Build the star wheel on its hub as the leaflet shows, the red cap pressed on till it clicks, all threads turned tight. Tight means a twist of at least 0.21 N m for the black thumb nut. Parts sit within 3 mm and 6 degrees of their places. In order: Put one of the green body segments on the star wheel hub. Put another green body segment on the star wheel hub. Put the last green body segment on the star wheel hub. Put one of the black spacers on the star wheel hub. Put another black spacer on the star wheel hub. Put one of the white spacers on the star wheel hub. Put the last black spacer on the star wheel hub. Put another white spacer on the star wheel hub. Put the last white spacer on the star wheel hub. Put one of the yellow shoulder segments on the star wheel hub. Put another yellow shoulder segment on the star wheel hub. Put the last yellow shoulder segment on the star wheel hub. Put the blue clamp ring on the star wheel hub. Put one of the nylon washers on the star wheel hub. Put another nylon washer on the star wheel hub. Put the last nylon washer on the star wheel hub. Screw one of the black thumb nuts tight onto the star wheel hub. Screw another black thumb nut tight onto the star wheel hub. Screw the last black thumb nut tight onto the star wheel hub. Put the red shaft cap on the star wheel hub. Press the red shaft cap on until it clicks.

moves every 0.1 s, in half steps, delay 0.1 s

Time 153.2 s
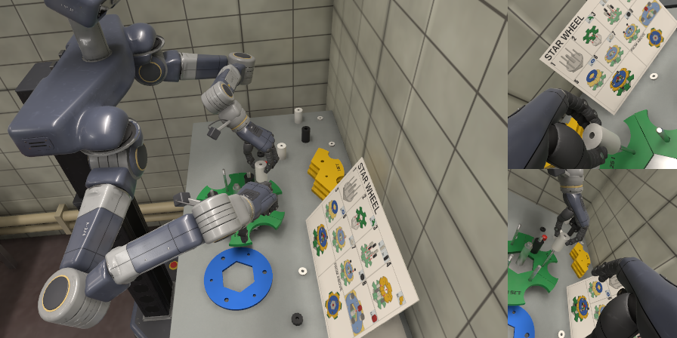C544 R485666381509598520541479589096t515488623i524606624m506606626r490540566l479539560e405651326 L488688444500600499406501534025t515475624i524435625m506435626r490457556l478459551e473654530

L496516505
L497514502
L498514501
L498508501
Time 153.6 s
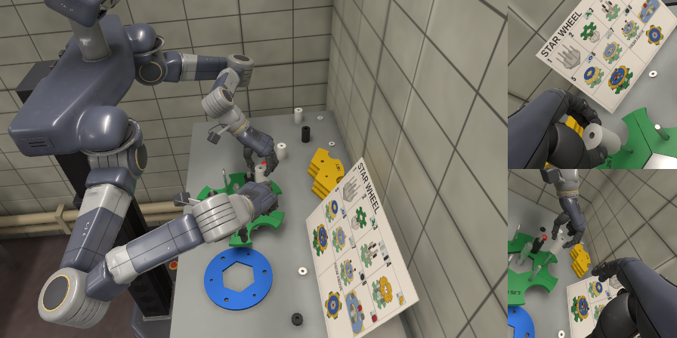C544 R485665381509598520541479589096t515488623i524606624m506606626r490540566l479539560e405651326 L488692444501600499406501534025t515475624i524435625m506435626r490457556l478459551e471657531

hold
hold
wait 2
L498498504
hold
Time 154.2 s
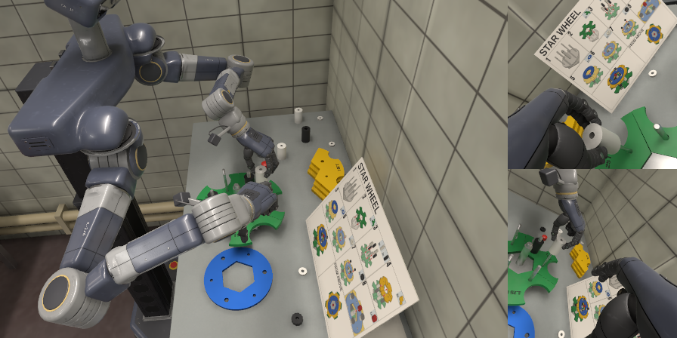C544 R485665381509598520541479589096t515488623i524606624m506606626r490540566l479539560e405651326 L488693444501600499406501534025t515475624i524435625m506435626r490457556l478459551e471658531

hold
L497498502
hold
hold
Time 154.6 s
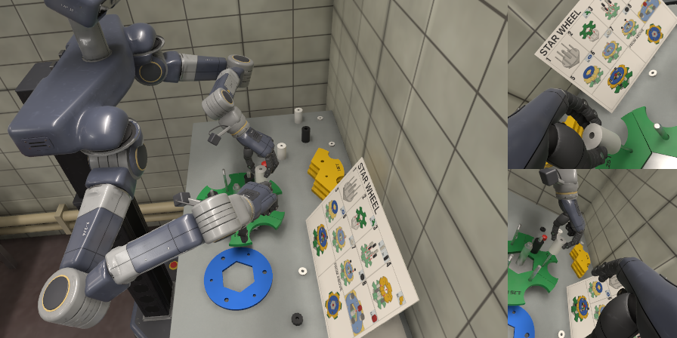C544 R485665381509598520541479589096t515488623i524606624m506606626r490540566l479539560e405651326 L488693445501600499406501534025t515475624i524435625m506435626r490457556l478459551e471658532

hold
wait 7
L497518502
L497540502e490516507
L497556502e487522509
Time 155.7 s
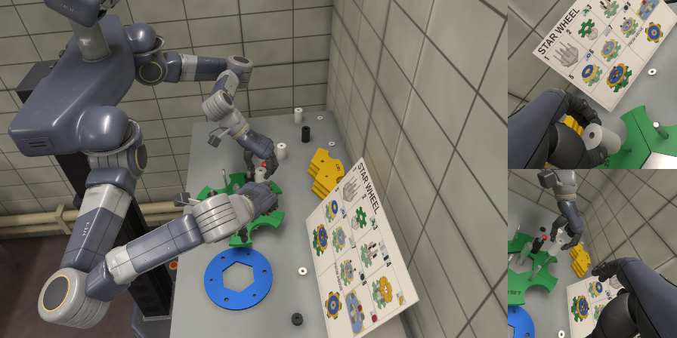C544 R485665381509598520541479589096t515488623i524606624m506606626r490540566l479539560e405651326 L487695445501600499406501534025t515475624i524435625m506435626r490457556l478459551e470659532

L498564504t502478494i499512496e484526508
L498560504e483526507
L498552504e486522504
L498540504e489518502
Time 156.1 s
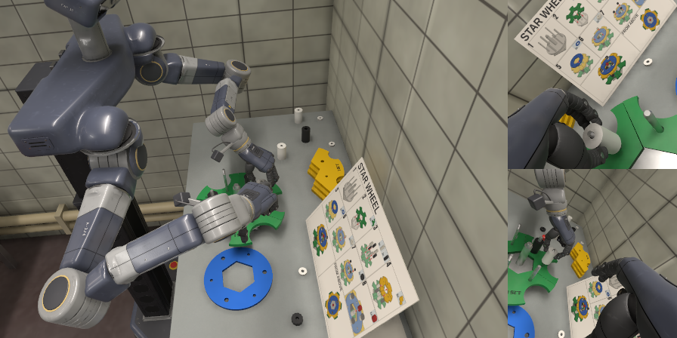C544 R485665381509598520541479589096t515488623i524606624m506606626r490540566l479539560e405651326 L487709445501600499406501534025t516475625i525435625m506436626r490457556l478459551e467664533

L497530502e491514501
L497522502e494508502
L499516503
hold
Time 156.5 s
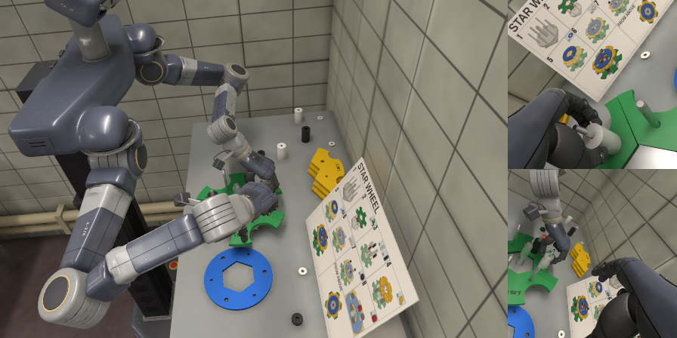C544 R485666381509598520541479589096t515488623i524606624m506606626r490540566l479539560e405651326 L487715445501600499406501534025t516475625i525435625m506436626r490457556l478459551e465667534

L497500502
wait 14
Lt500484496i498508498m500508497
Lt500495499i499502499m500502499
L498498504t500501500i500499500m500499500
Lt500502500i500498500m500498500
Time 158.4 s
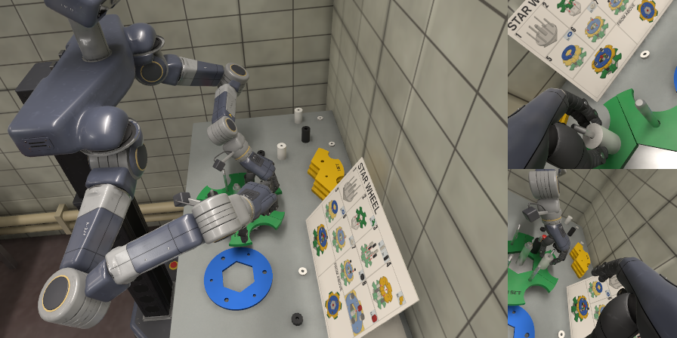C544 R485666381509598520541479589096t515488623i524606624m506606626r490540566l479539560e405651326 L487716445501600499406501534026t516476625i524434625m507435626r490457556l478459551e465667534

L498498501t500503500i500497500m500497500
L498492501t500504500i500496500m500495500
L498474501t499511500i500488500m500487500r500501502l500501504
L500460507t499508500i500490500m500489499r500502506l500501503
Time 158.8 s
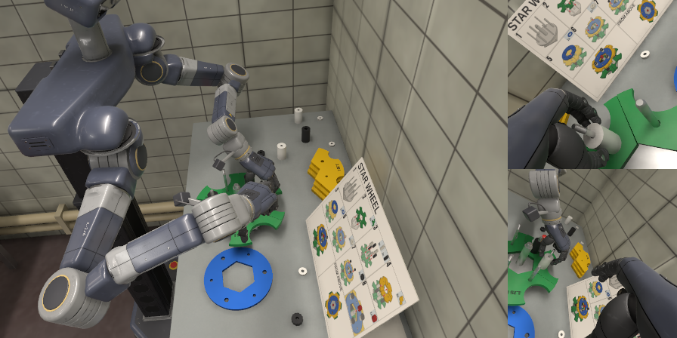C544 R485665381509598520541479589096t515488623i524606624m506606626r490540566l479539560e405651326 L487715445501600499406501534033t516479625i525431625m506431626r490457556l478459551e465667534

L511460531500504500500t499505500i499493500r500501504l501502506
L525470560500508500500r500501506l501501504e479468566
L536486580500510500500r500501505l501501504e461468586
L540500591500510500500t500499500r500502503l500500502e447472587
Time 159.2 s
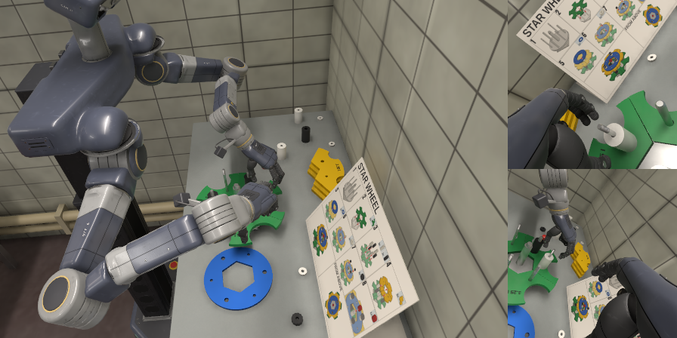C544 R485666380509598520541478589096t515488623i524606624m506606626r490540566l479539560e405651326 L490707451501600499407501537051t515487625i524421626m507421625r490459562l479461557e464662541

L540506593500510500500r500500502l500500502e440472580
L539508592500510500500r500500501l500500501e441470570
L540506591500510500500e444466561
L542506592500510500500e448464551
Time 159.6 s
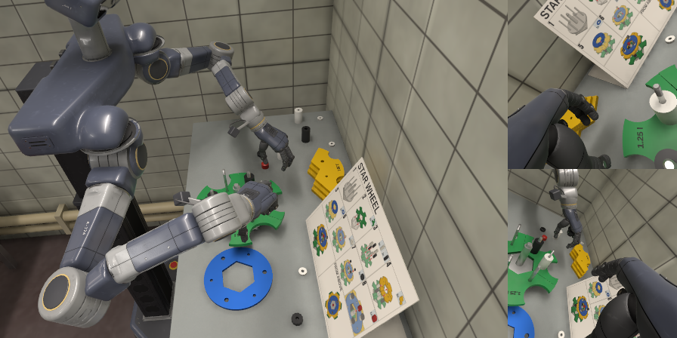C544 R485665381509598520541479589096t515488623i524606624m506606626r490540566l479539560e405651327 L500708471501600499410501544050t515486625i524421626m507420625r490460566l479461560e451656559

L542506592500510500500e454462542
L540506591500510500500e462464532
L540506591500510500500e467466526
L540506591500510500500
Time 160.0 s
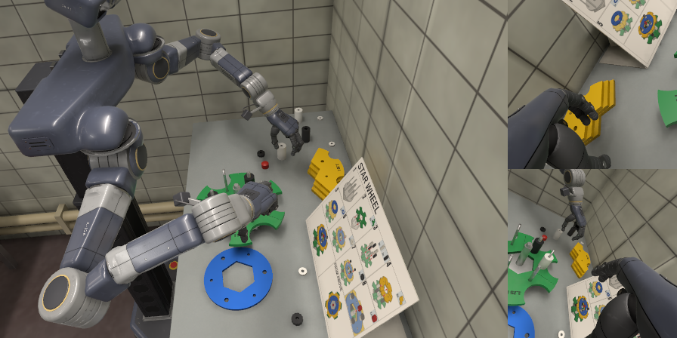C544 R485665381509598520541479589096t515488623i524606624m506606626r490540566l479539560e405651326 L509710491500600499414501551050t515486625i524421626m507420625r490460566l479461560e441648568

L540506591500510500500
L540506591502510499500
L540506591502510499500
L539508589500510500500
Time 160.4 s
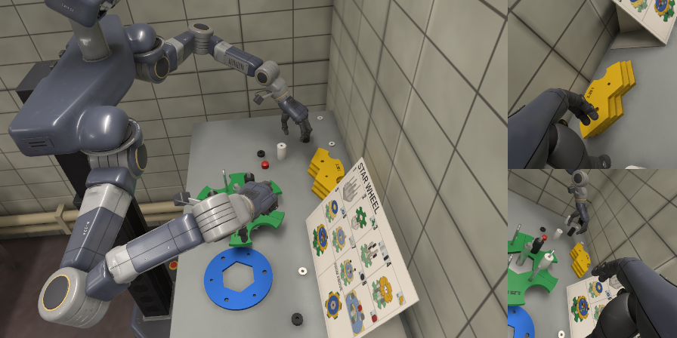C544 R485665381509598520541479589096t515488623i524606624m506606626r490540566l479539560e405651326 L518711511500600499418501557050t515486625i524421626m507420625r490460566l479461560e435645572

L539508589500510500500
L538508587503512501500e514518488
L533512576503512501500e522514486
L528518561502510499500e523516485
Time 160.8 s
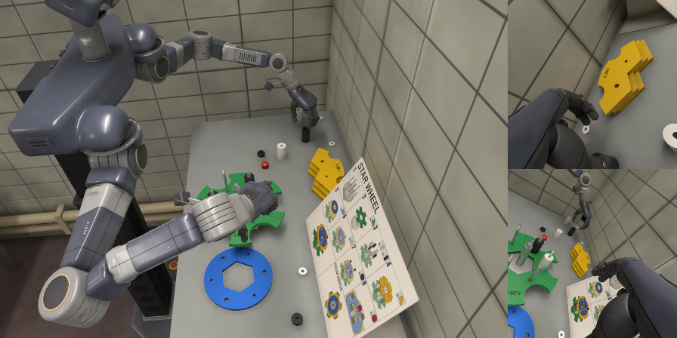C544 R485665381509598519541479589096t515488623i524606624m506606626r490540566l479539560e405651326 L527713531500600499422500563050t515486625i524421626m507420625r490460566l479461560e435651570

L514528536502508499500e517518486
L504530514
L499520503
hold
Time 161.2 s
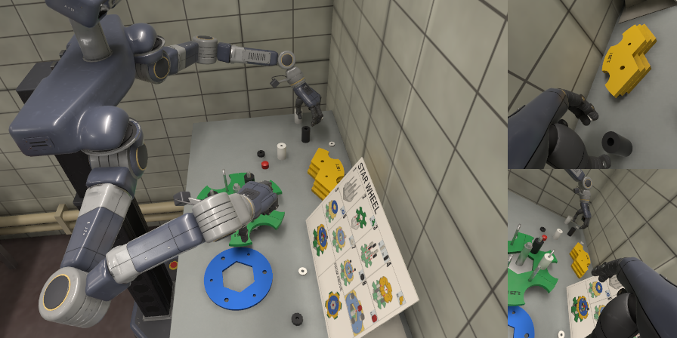C544 R485665381509598519541479589096t515488623i524606624m506606626r490540566l479539560e405651326 L532719539499600500426500567050t515486625i524421626m507420625r490460566l479461560e439654567

hold
hold
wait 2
L499498498
hold
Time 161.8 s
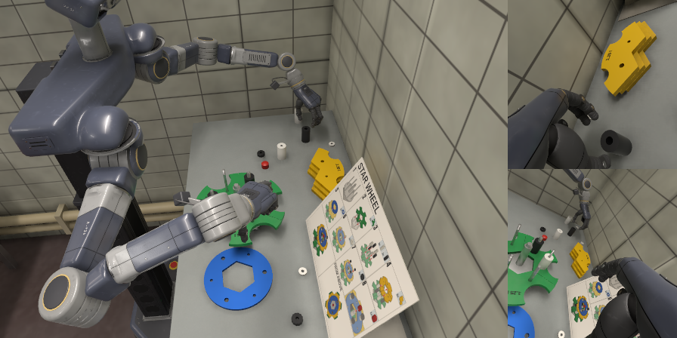C544 R485665381509598519541479589096t515488623i524606624m506606626r490540566l479539560e405651326 L532720539500600500426500567050t515486625i524421626m507420625r490460566l479461560e439655567

hold
hold
hold
L497500499
hold
hold
L497498499
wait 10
L494516499t500495500i500505500m500505500
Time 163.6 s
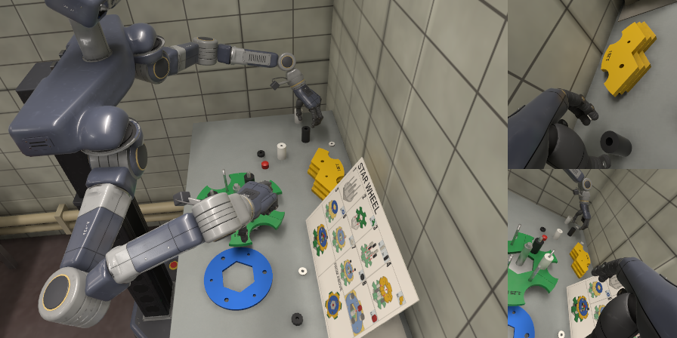C544 R485665381509598519541479589096t515488623i524606624m506606626r490540566l479539560e405651326 L532720539500600500426500567050t515486625i524421626m507420625r490460566l479461560e439655567

L492534498
L492540498t500495500i500505500m500505500
L494536499t500495500i500506500m500505500
L496530501t500495500i500506500m500505500
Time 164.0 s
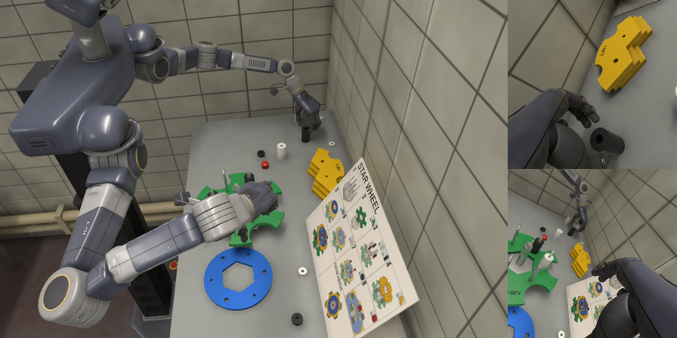C544 R485665381509598519541479589096t515488623i524606624m506606626r490540566l479539560e405651326 L531727539500600500426500567040t515481625i524426626m506426625r490460566l479461560e438658566

L497524499t500495500i500506500m500505500
L498512501t500495500i500506500m500505500
Lt500495500i500506500m500505500e504496499
Lt500498500i500501500m500501500
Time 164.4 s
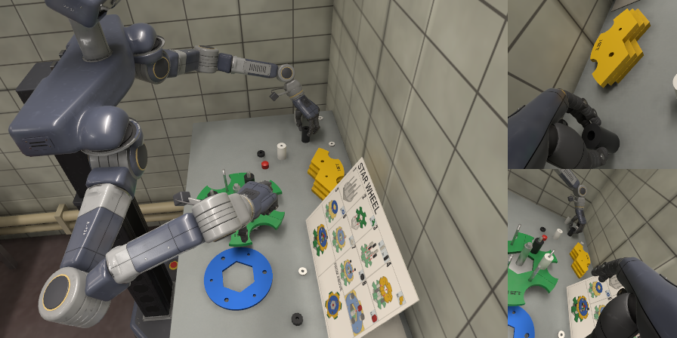C544 R485665381509598519541479589096t515488623i524606624m506606626r490540566l479539560e405651326 L531731539500600500426500567029t515476625i524433626m506432625r490460566l479461560e439662565

Lt501490498i499504499m500503499r500500499l500500499
Lt501482495i499508497m499506497r500500497l501500497
Lt502477492i498511496m499509496
Lt502479493r500500497l501499497
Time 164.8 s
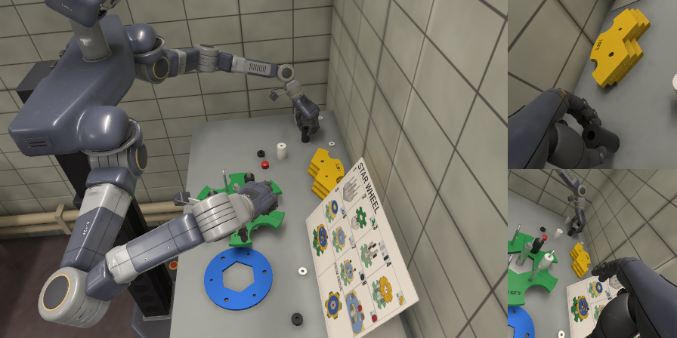C544 R485665381509598519541479589096t515488623i524606624m506606626r490540566l479539560e405651326 L530731539500600500426500567026t515474625i524433626m506433625r490460564l479461558e439661565

Lt502478493i498513496m500511496r500500497l501500497
L497494499t502479494m500510497l500500498
L497488499r500500497l500500498
L498476501
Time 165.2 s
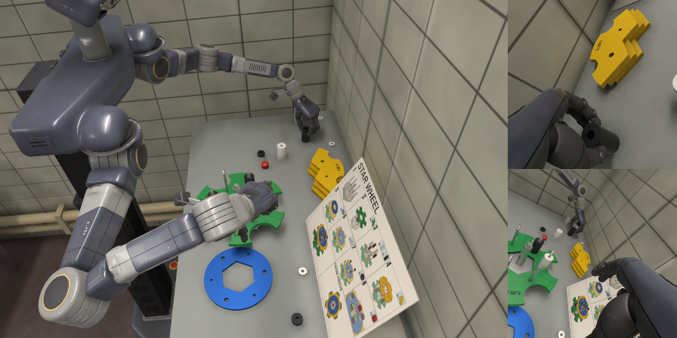C544 R485665381509598519541479589096t515488623i524606624m506606626r490540566l479539560e405651326 L530731539500600500426500567025t515473624i524433625m506433625r490460561l479461555e439661565

L497464499r500499497l500499498
L490444485
L481430464e492460520
L472430442r499499499l500499498e485456522
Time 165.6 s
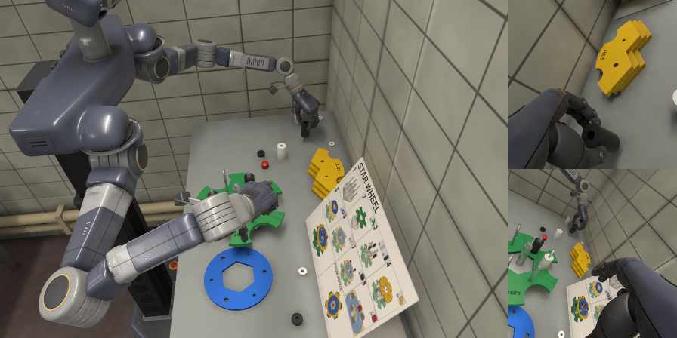C544 R485665381509598519541479589096t515488623i524606624m506606626r490540566l479539560e405651326 L529721536500600500426500567025t515474624i524434625m506433625r490459558l479460553e437657567

L463438426e488458518
L458450415e494462513
L458458410r500499499e501462509
L456464407e508464504
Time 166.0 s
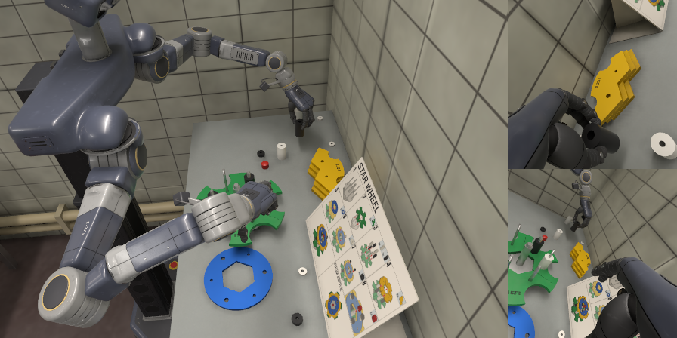C544 R485666381509598519541479589096t515488623i524606624m506606626r490540566l479539560e405651327 L522709520500600500426500567025t515474624i524434625m506433625r490458557l478459551e435648571

L454466408e514464500
L454466408e521466496
L456466407e529468490
L456468407498500501500e534472487
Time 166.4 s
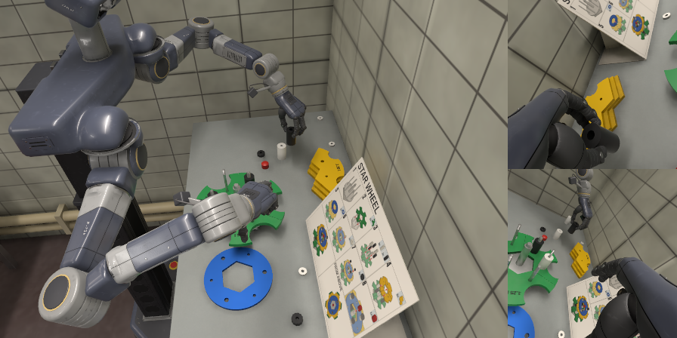C544 R485665381509598519541479589096t515488623i524606624m506606626r490540566l479539560e405651326 L512701499500600500426500567025t515474624i524434625m506433625r490458556l478459551e438639572

L456468407e542474480
L454468408
L454466408
L454468408
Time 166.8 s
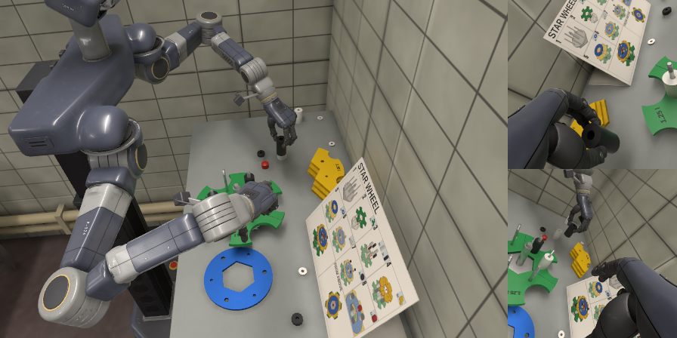C544 R485665381509598519541479589096t515488623i524606624m506606626r490540566l479539560e405651326 L503695479500600500426500568025t515474624i524434625m506433625r490458556l478459551e446634567

L456468407e564482448
L456468407
L454468408
L454470408
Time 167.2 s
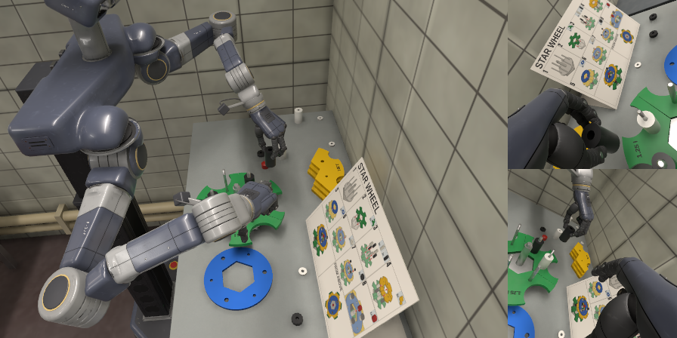C544 R485665381509598519541479589096t515488623i524606624m506606626r490540566l479539560e405651327 L494688458500600500426500567025t515474624i524434625m506433625r490458556l478459551e460630556

L454472408e560482410
L453478407e556482403
L455488410e547488397
L461508423
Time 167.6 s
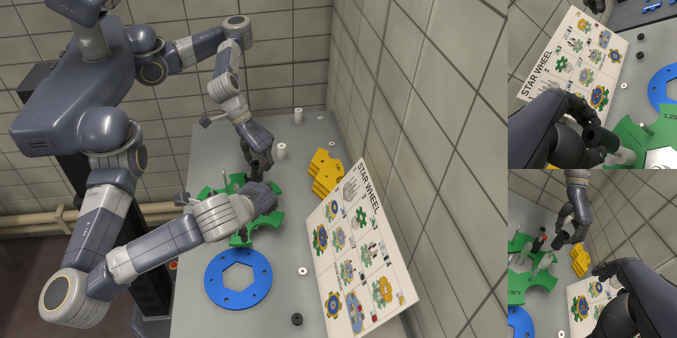C544 R485665381509598519541479589096t515488623i524606624m506606626r490540566l479539560e405651326 L484682437500600500426500567025t515474624i524434625m506433625r490458556l478459551e474627537

L469530442
L482540469
L493538493
L498524504
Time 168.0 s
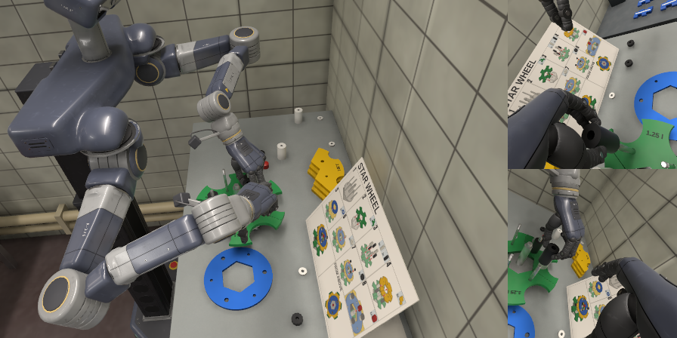C544 R485666380509598520541478589096t515488623i524606624m506606626r490540566l479539560e405651326 L479689426499600500426499567025t515474624i524434625m506433625r490458556l478459551e479630521

hold
L497498502
hold
hold
